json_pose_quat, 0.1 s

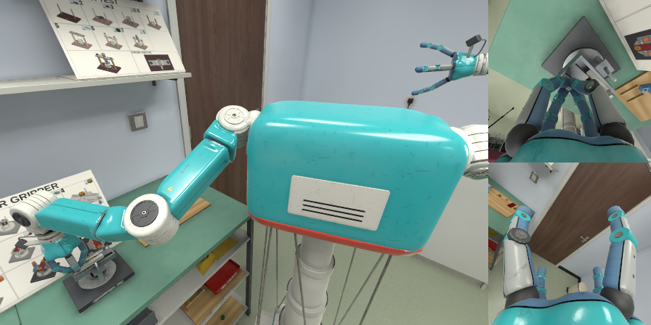R 363 -235 620, 31 94 -14, 94 -33 -8, 126, tips 0 -73 123, 72 0 123, 0 72 123, -72 0 123. L -300 652 118, 7 -3 -100, 36 93 0, 3, tips 0 7 124, 8 0 123, 0 -9 124, -8 0 123. Base. Camera -559 65 668, 85 28 -45, 31 -95 1
{"right": {"position": [0.363, -0.235, 0.620], "rotation": [0.405, -0.629, -0.416, -0.517], "gripper": 0.126, "thumb": [0.000, -0.073, 0.123], "index": [0.072, 0.000, 0.123], "middle": [0.000, 0.072, 0.123], "ring": [-0.072, 0.000, 0.123]}, "left": {"position": [-0.300, 0.652, 0.118], "rotation": [0.037, 0.181, 0.983, -0.007], "gripper": 0.003, "thumb": [0.000, 0.007, 0.124], "index": [0.008, 0.000, 0.123], "middle": [0.000, -0.009, 0.124], "ring": [-0.008, 0.000, 0.123]}, "base": [0.000, 0.000, 0.000]}

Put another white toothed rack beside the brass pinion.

{"left": {"position": [-0.300, 0.652, 0.117], "gripper": 0.000, "thumb": [0.000, -0.006, 0.116], "index": [-0.008, 0.000, 0.113], "middle": [0.000, 0.009, 0.113], "ring": [0.008, 0.000, 0.113]}}
